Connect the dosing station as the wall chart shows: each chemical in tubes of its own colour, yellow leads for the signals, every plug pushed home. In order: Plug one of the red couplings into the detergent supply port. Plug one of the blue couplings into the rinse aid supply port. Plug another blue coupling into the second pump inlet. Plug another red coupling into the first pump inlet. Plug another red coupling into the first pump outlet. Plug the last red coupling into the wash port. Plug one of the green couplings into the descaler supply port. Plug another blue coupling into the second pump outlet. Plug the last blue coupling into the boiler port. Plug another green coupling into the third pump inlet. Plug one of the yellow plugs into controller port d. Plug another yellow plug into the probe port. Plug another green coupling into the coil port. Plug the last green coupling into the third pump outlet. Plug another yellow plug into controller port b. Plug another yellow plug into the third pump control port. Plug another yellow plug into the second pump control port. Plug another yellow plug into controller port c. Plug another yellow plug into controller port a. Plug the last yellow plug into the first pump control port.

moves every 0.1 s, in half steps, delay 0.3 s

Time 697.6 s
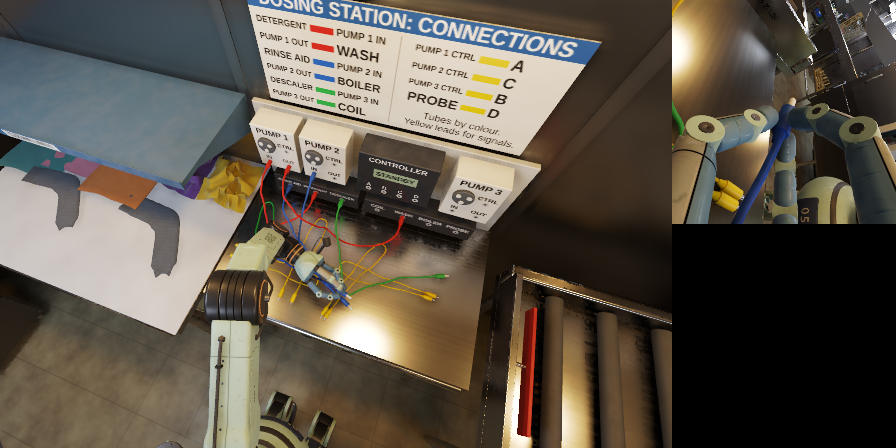C561 R498721317580521444456456421011t500486646i511506645m488508645e450647290

R466438525500466480500
R464442523500466482500
R460446521502466482500
R460452521501466484500
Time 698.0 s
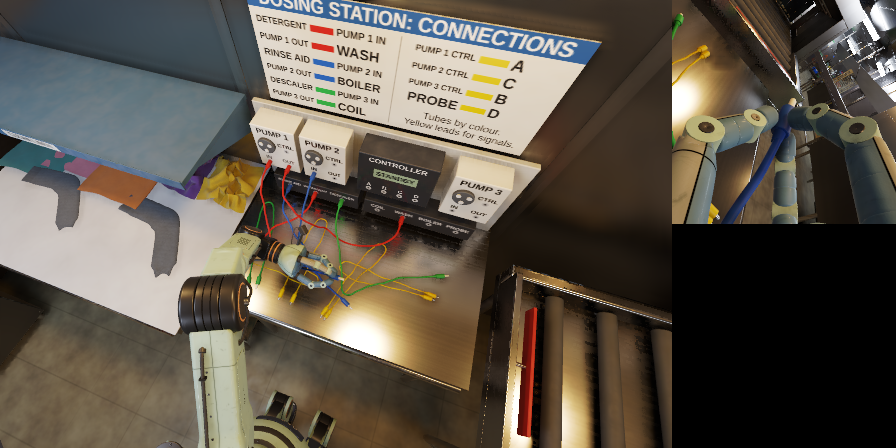C561 R492706323593506465470460413011t500486646i511506645m488508645e443640285

R460456519501466484500
R460458517503466484500
R460460517503464486500
R463462515503464486500
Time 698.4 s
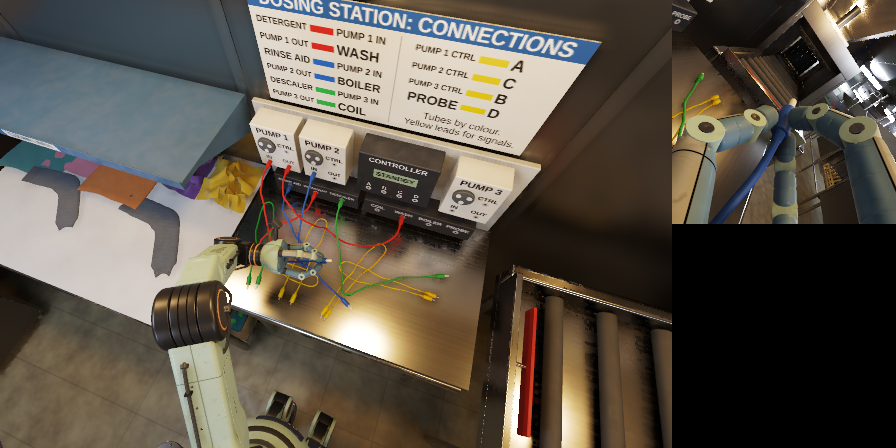C561 R484693329599493490488463408011t500486646i511506645m488508645e438633279

R461462515505464486500
R459462513505464488500t500505497i496498498m505496498
R457464512505464488500
R457466512505464488500
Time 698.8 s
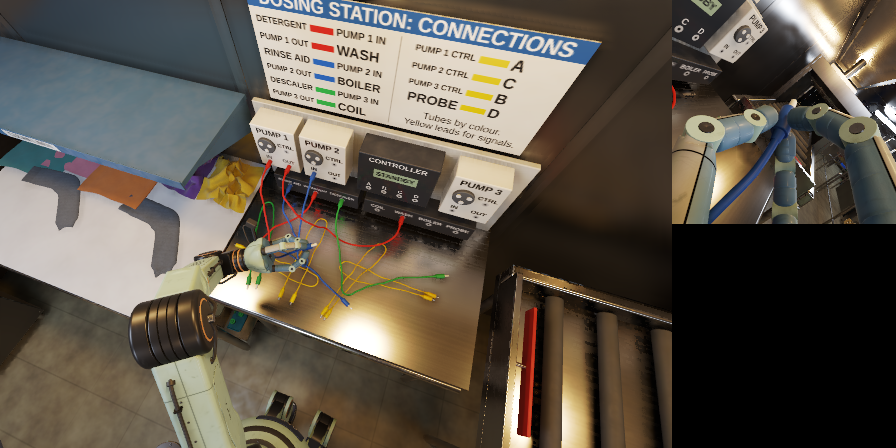C561 R475684333597483516510466407011t500486646i511506645m488508645e435627272

R455466512505464488500
R453466512507464489500
R449464512507464489500
R449464512507464491500
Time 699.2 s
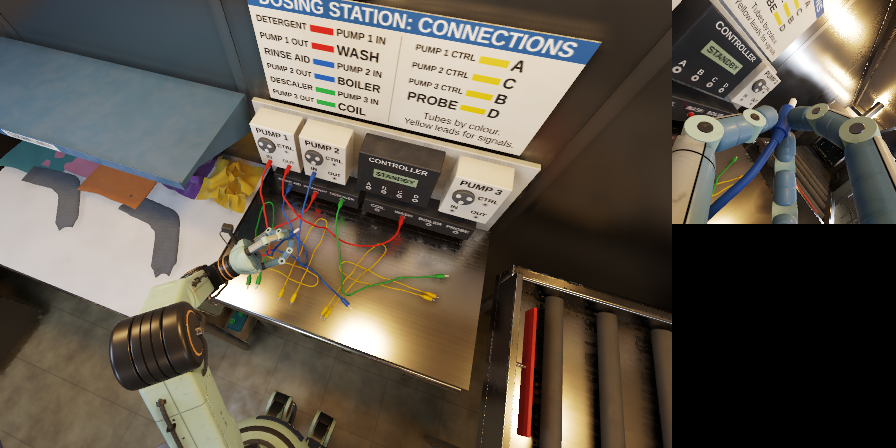C561 R465676337587473541532468411011t500486646i511506645m488508646e434622266

R447464512509462491500
R447464512509462493500
R449464510507462493500m506495496
R451464508509464493500
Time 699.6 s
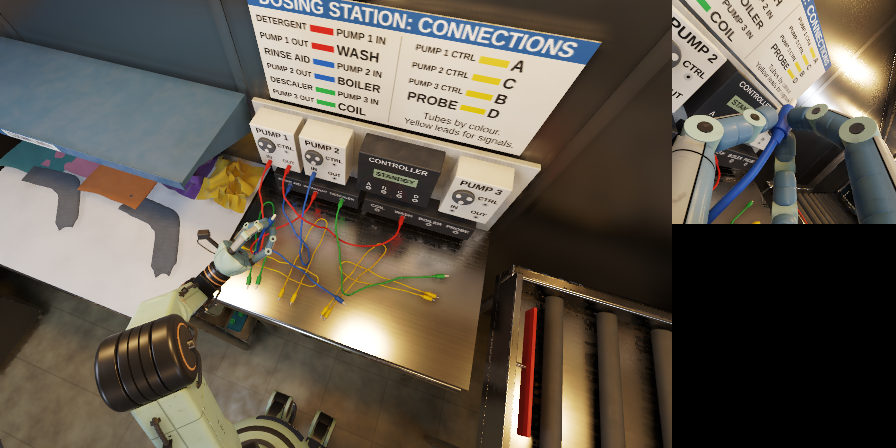C561 R453668340571465561553469421011t500486646i511505645m488508646e434618260

R449464508508462495500
R445462505508462495500
R446456503510462495500
R443454505510462497500
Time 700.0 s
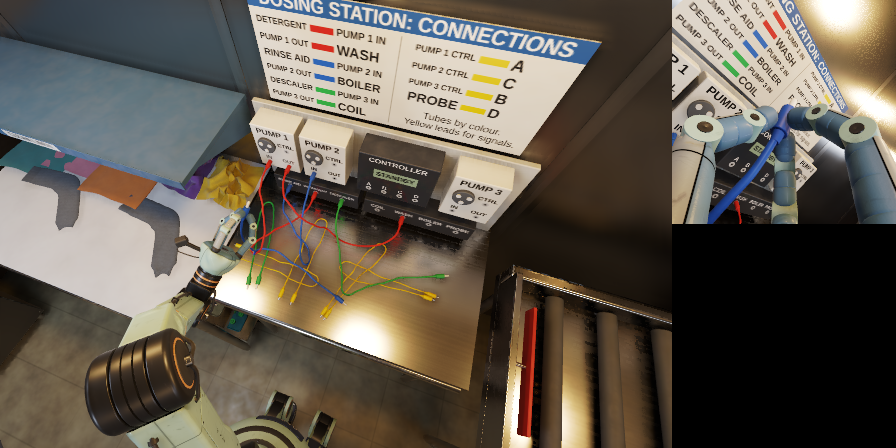C561 R441659343549457576571470436011t500486646i511505645m488508645e436614254

R441448507510464497500
R435438508510464497500
R435432508508468497500
R435424507508472499500
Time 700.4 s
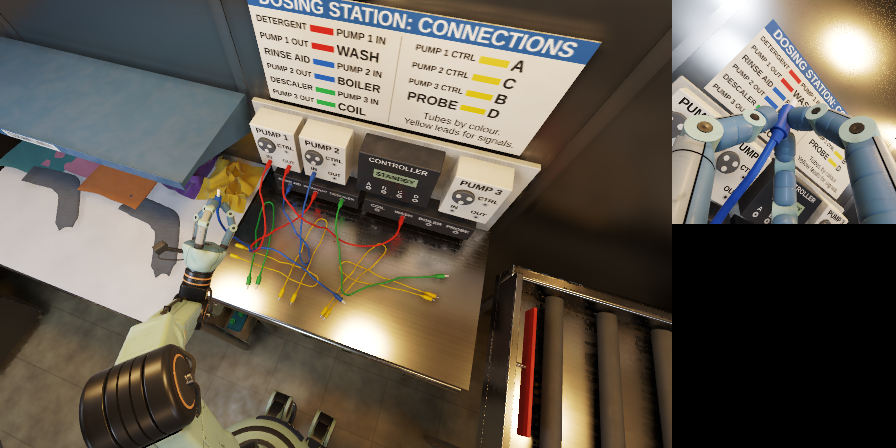C561 R428650344525450583586472457011t500486646i511505645m488508645e439611248

R439420505510474499500
R442418503508476499500
R448420504506480501500
R453424504506484501500
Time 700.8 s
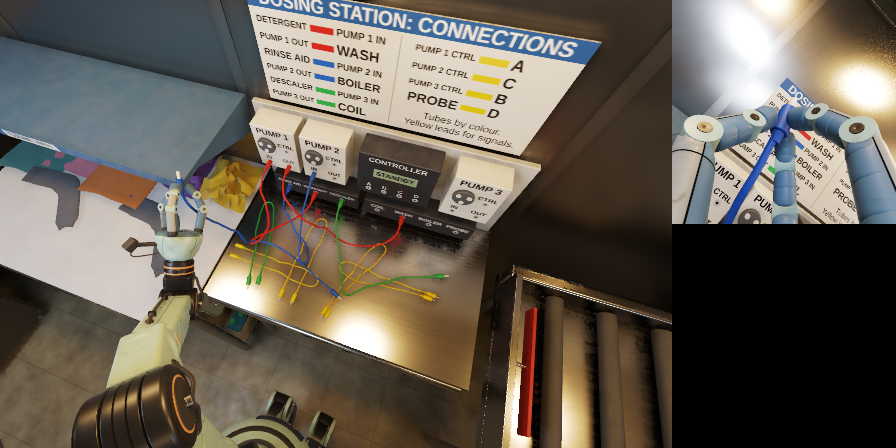C561 R413635346505444583593473476011t500486646i511505645m488508645e442608242

R459434505506488499500
R468446503504492500500
R478458502502496500500i497499499m506494496
R484470501
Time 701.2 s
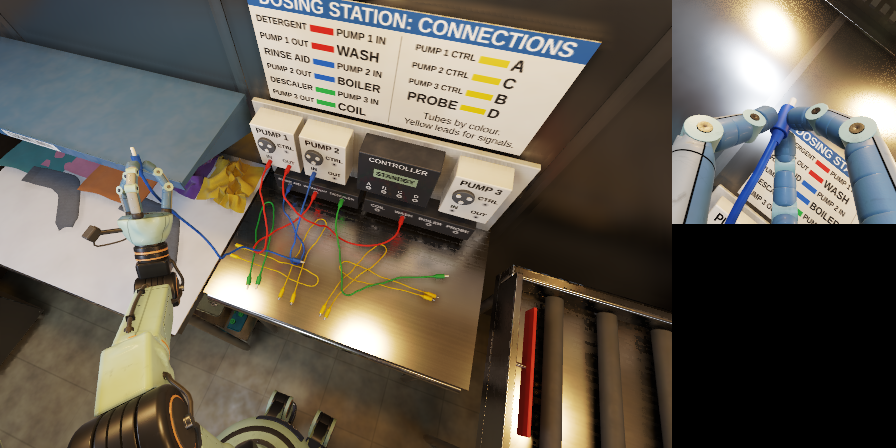C561 R401618347493439579596474488011t500486646i510505645m488508645e444607236

R492484499
hold
R502498500
hold
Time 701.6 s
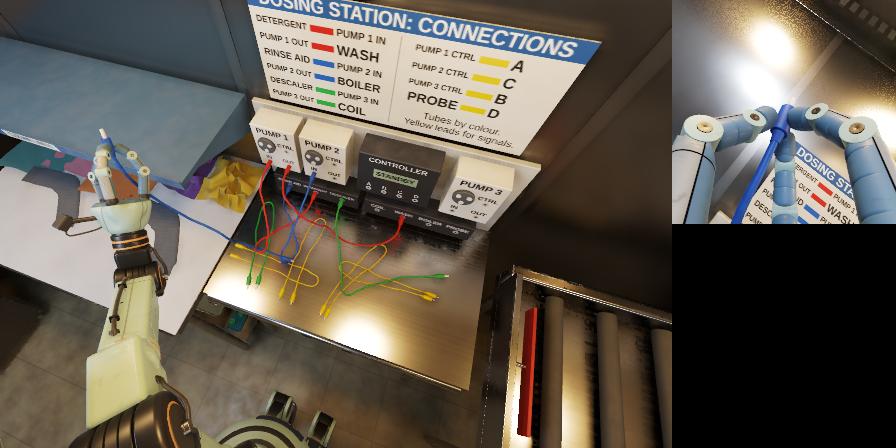C561 R395608347490438578596474491011t500486646i511505645m488508645e444606235

hold
hold
hold
hold
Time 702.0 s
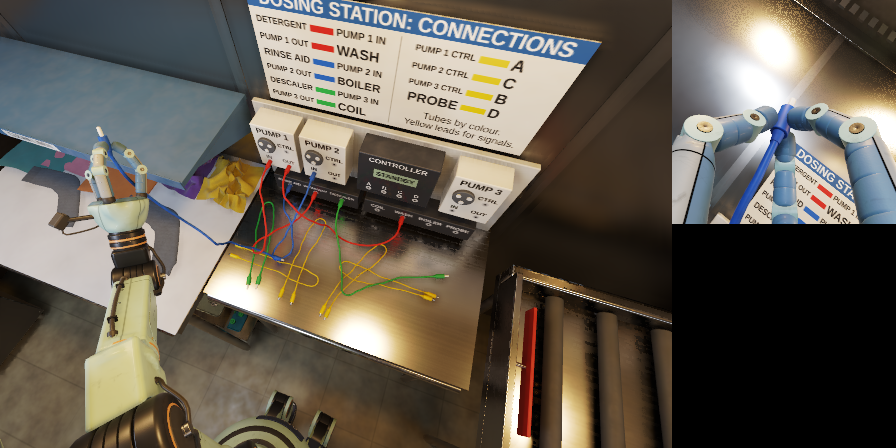C561 R395607347490438578596474491011t500486646i511505645m488508645e444606234

hold
hold
hold
hold
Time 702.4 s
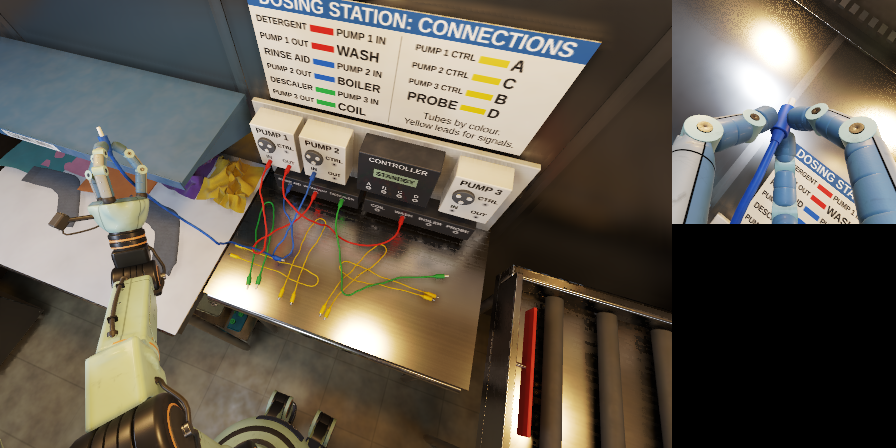C561 R395608347490438578596474491011t500486646i511505645m488508645e444606234

hold
hold
hold
hold
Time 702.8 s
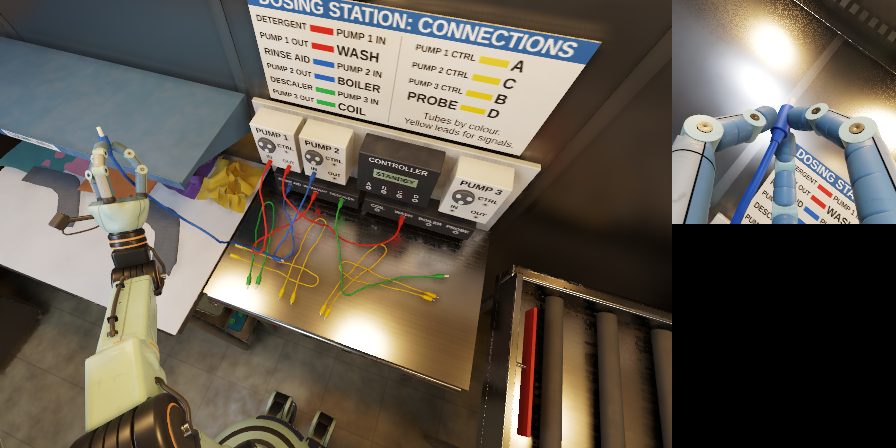C561 R395608347490438578596474491011t500486646i511505645m488508645e444606234

hold
hold
hold
Rt499506497i498499499m506493496
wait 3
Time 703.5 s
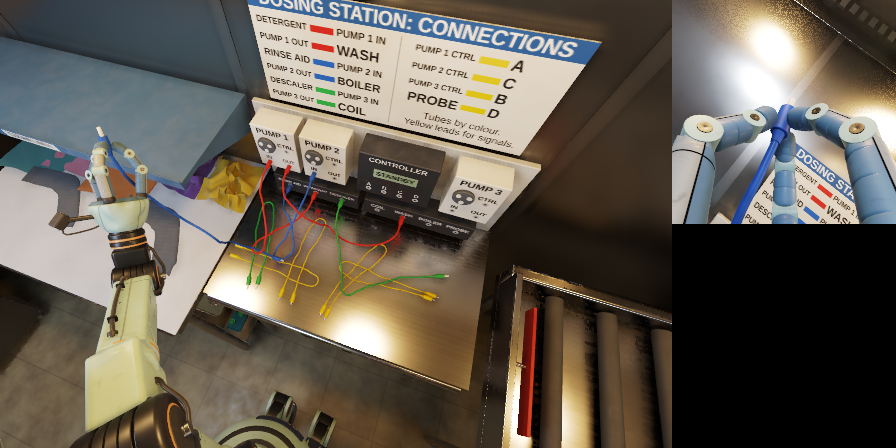C561 R395608347490438578596474491011t500486646i511505645m488508645e444606234

hold
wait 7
R504494500
R510484503
R516476505502502500500
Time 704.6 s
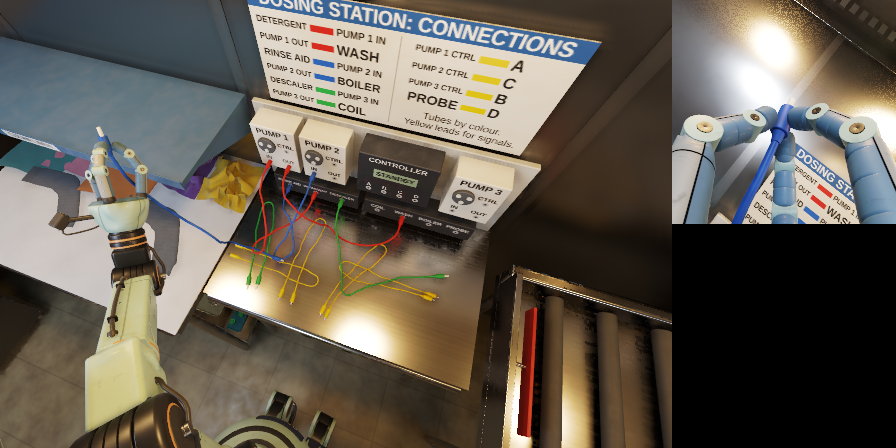C561 R395608347490438578596474491011t500486645i511505645m488508645e444606234

R522468506
R527458508502504500500
R533452511502504500500
R537448511502506500500
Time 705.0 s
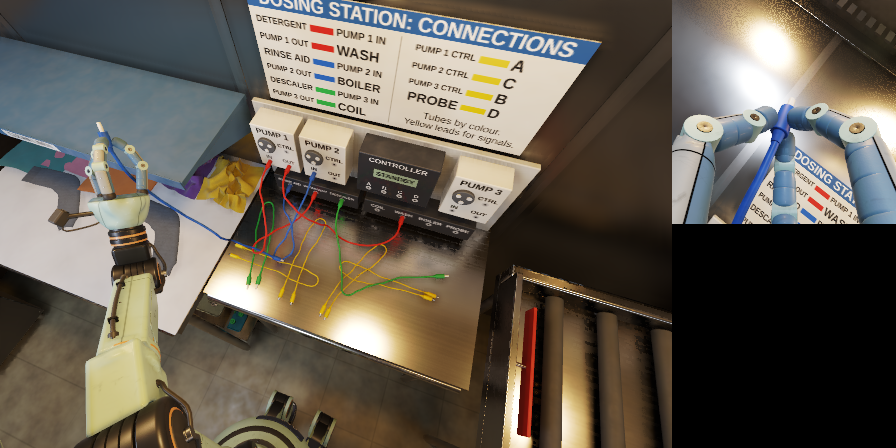C561 R397605348490437577596474491011t500486645i511505645m488508645e445606233

R539446509502506500500
R542444508502506500500
R540444507502506500500
R542442506502506500500
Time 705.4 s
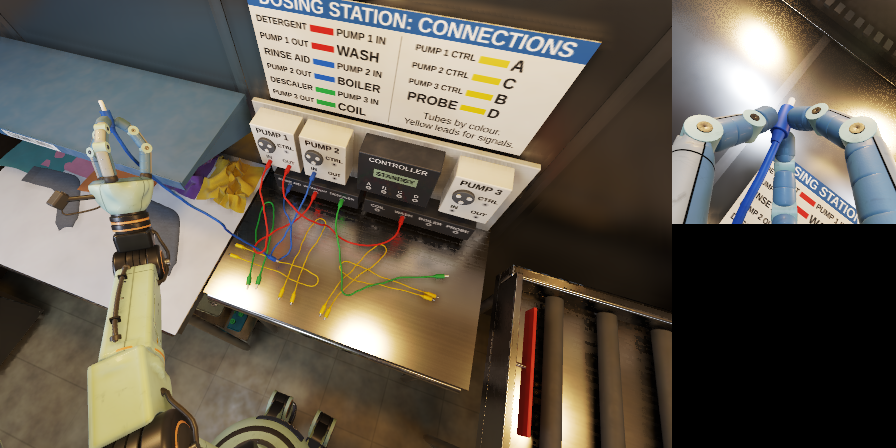C561 R404594350493436576596474487011t500486645i511505645m488508645e448605230

R542442504502506500500
R542444504502506500500
R540444503502506500500
R540444501502508500500
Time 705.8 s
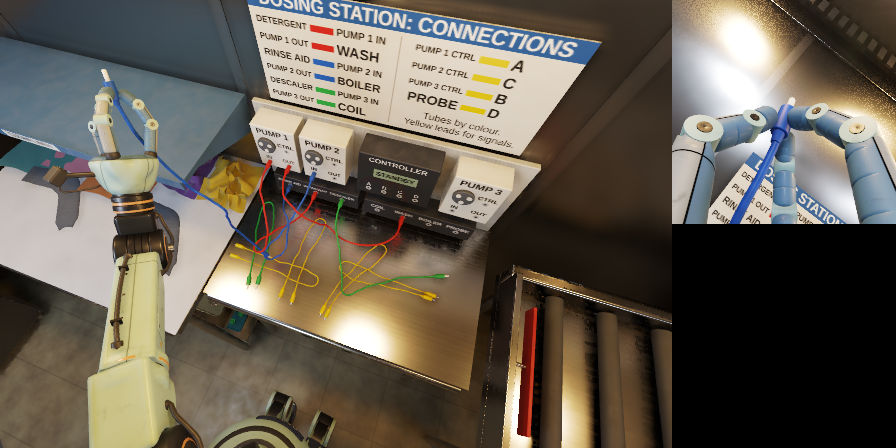C561 R414582352496434575595474482011t500486645i511505645m488508645e450604226

R540444501500508500500
R540448501500506500500
R538450499502506500500t499506498i499499500m507494496
R532458501502506500500
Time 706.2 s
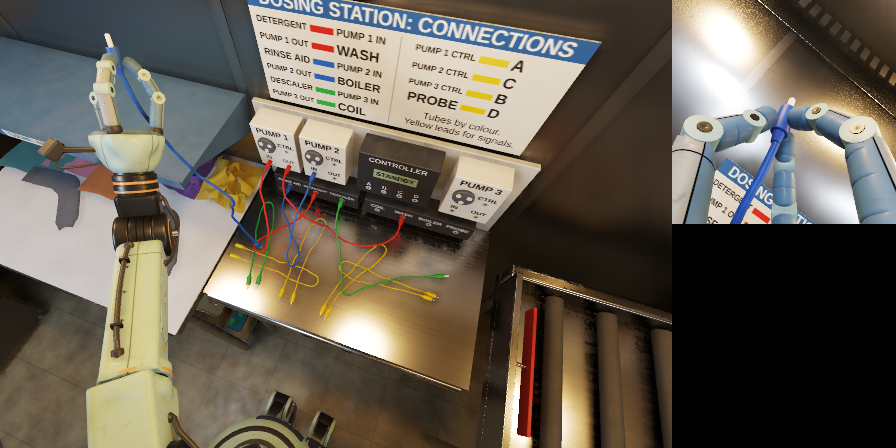C561 R423569352500433574594474477011t500486645i511505645m488507645e451604224

R526466502502506500500
R522474500
R514482499500504500500t499503498i499500500m504496497
R508490499
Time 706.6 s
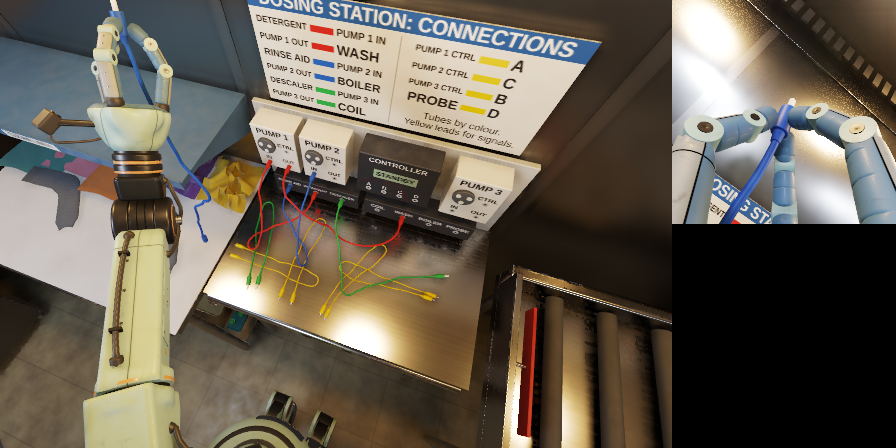C561 R431558353503432574593475473011t500486646i511506645m488508645e452604222

hold
hold
hold
hold
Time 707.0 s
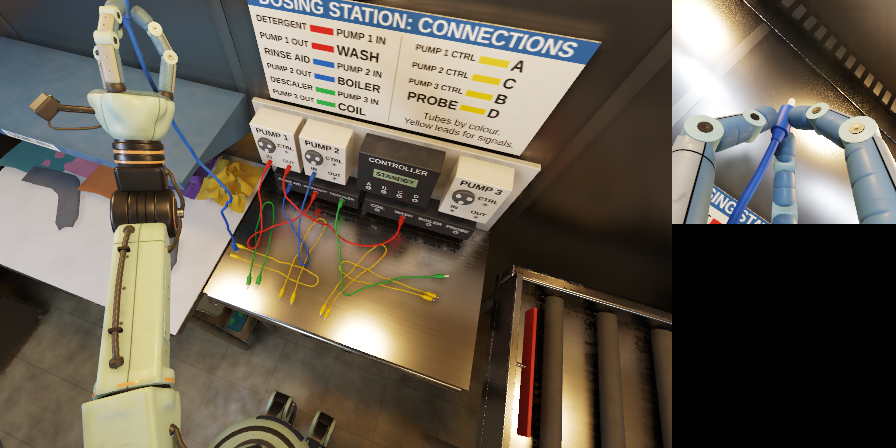C561 R434554353505432573592475470012t500485646i511506646m488508645e452604222

hold
hold
hold
hold
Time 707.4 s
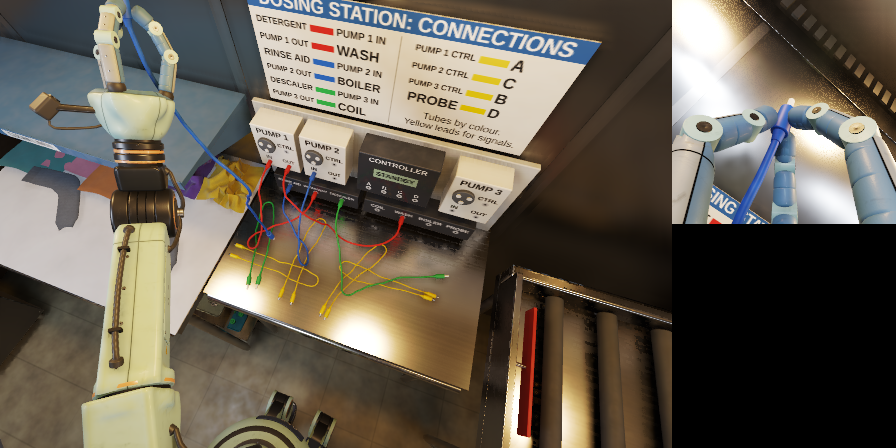C561 R434554353505432573592475470012t500485646i511506646m488508645e452604222

hold
hold
hold
hold
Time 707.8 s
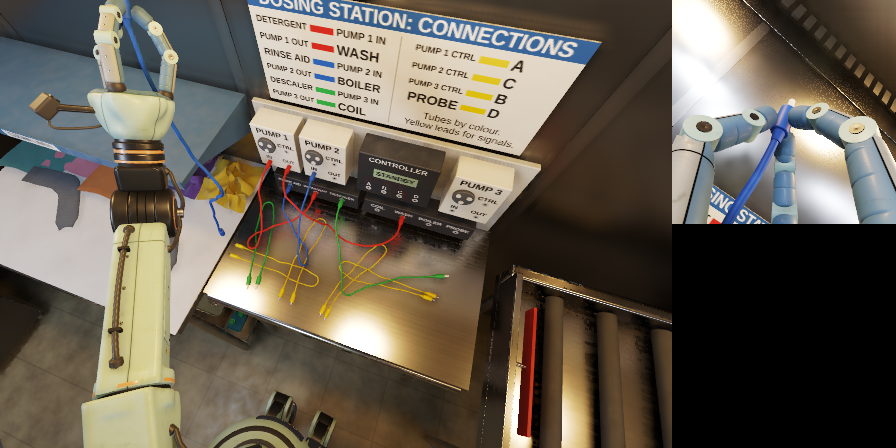C561 R434554353505432573592475470012t500485646i511506646m488508645e452604222

hold
hold
hold
hold
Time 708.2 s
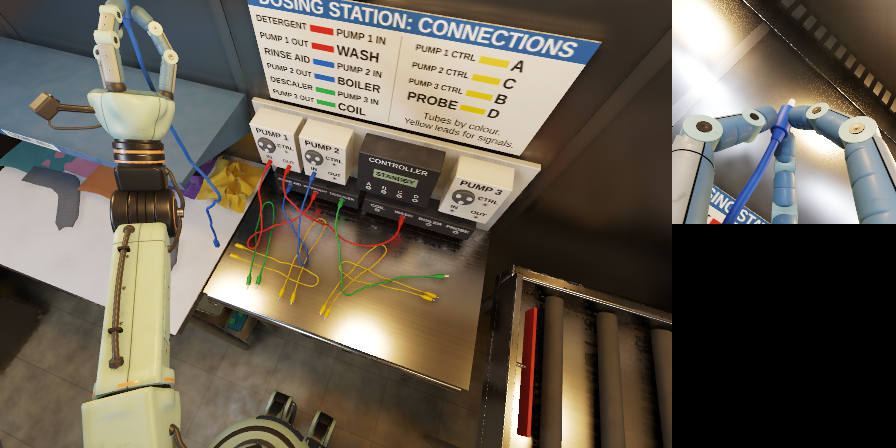C561 R434554353505432573592475470012t500485646i511506646m488508645e452604222

Ri499499499m503496498
hold
hold
hold
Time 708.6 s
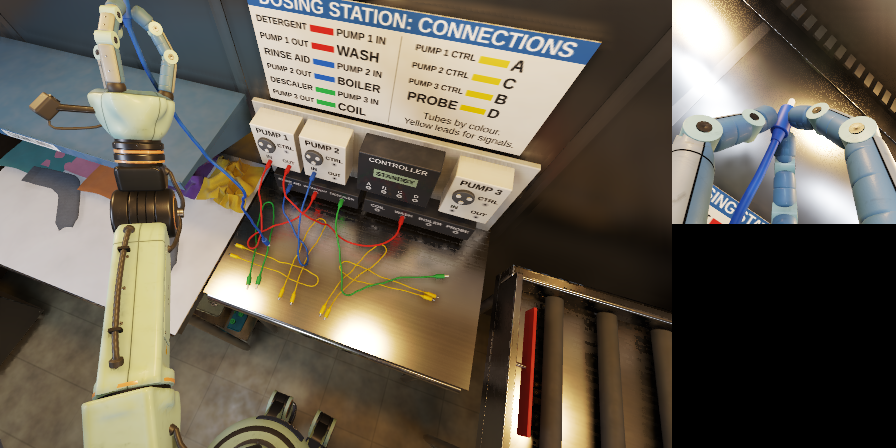C561 R434554353505432573592475470012t500485646i512506646m488508645e452604222

hold
hold
hold
hold
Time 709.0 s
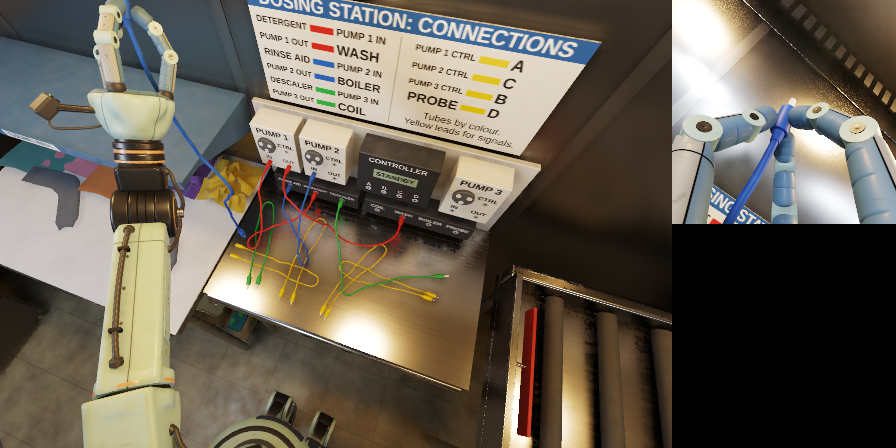C561 R434554353505432573592475470012t500485646i512506645m488508645e452604222

hold
hold
hold
hold
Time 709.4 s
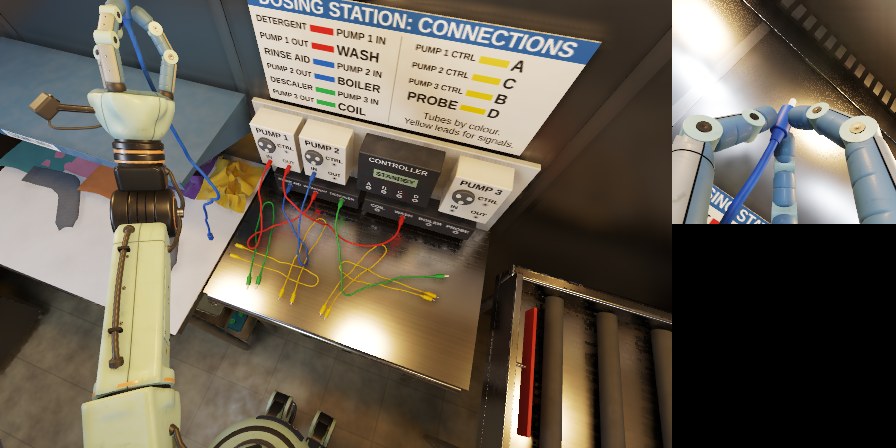C561 R434554353505432573592475470012t500485646i512506645m488507645e452604222

hold
hold
R502500498
R506500497
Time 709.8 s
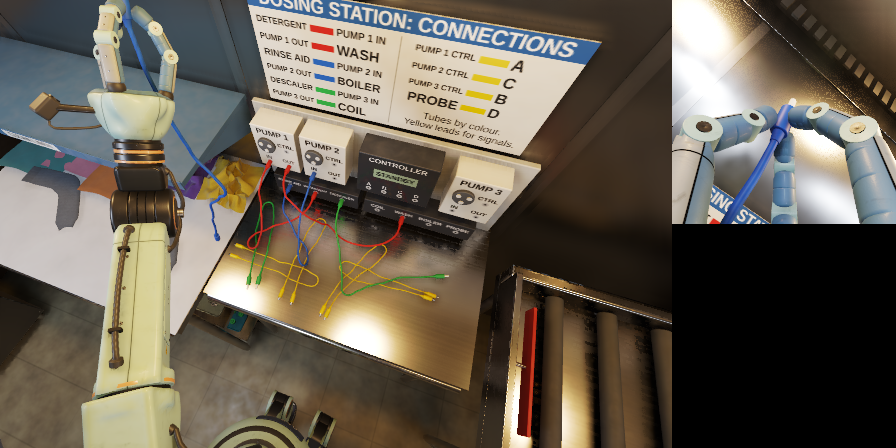C561 R434554353505432573592475470012t500485646i512506645m488507645e452604222

R512502495500502502500i498498499m503497499
R517506493500504502500
R521508490500504500500
R529508484500506500500
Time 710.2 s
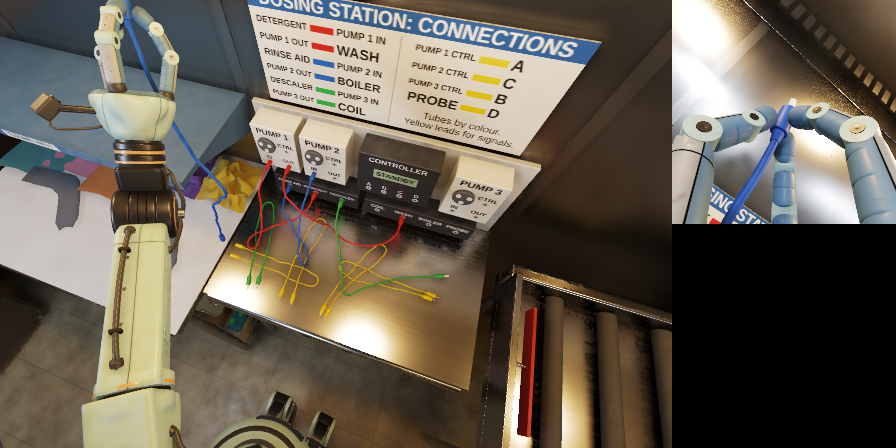C561 R435554352505432573592475470012t500485646i512506645m488507645e452604222

R538508481500508500500
R542512479498508500500
R548514478498508502500t499505498i497498499m504497498
R554514475498510502500m505496497
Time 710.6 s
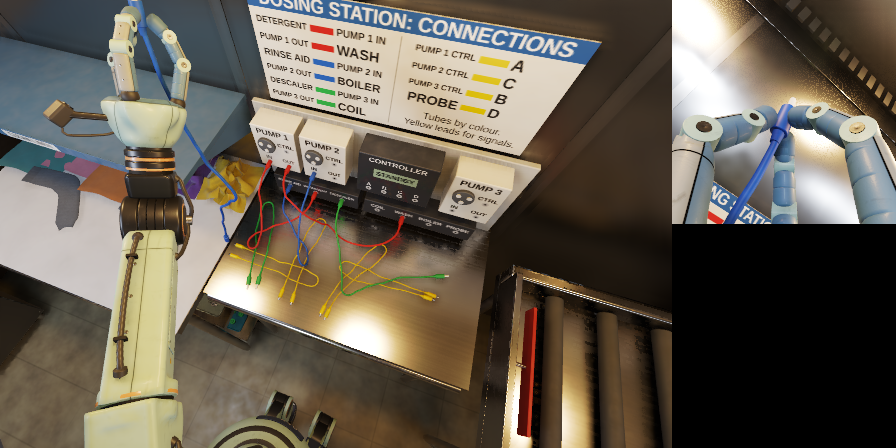C561 R440556350508432573591475467012t500485646i512505645m488508645e452603219

R561516471498512500500i496498498m506496497
R565518465500514500500t499506498i495497498m506495497
R571520464500516502500t499506498
R577524464498516502500
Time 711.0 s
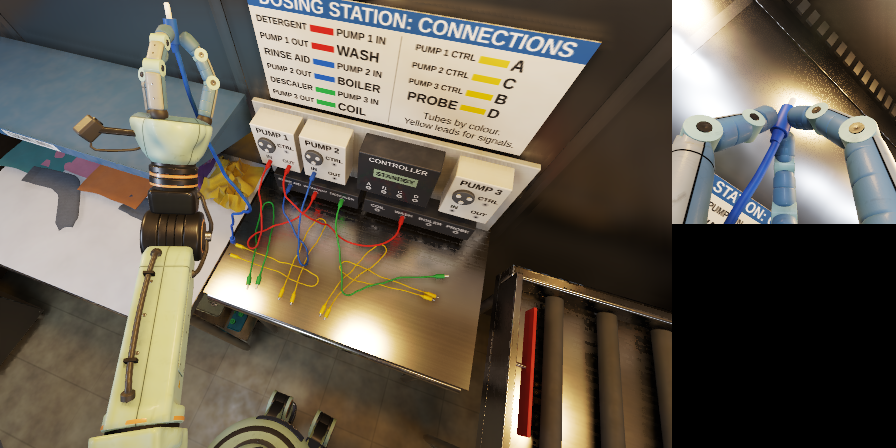C561 R451559345513433573589475461012t500485646i511505645m488508645e453603213

R584526461498516502500t499506497
R588526457498518502500
R590526458498518502500
R586524459500518502500
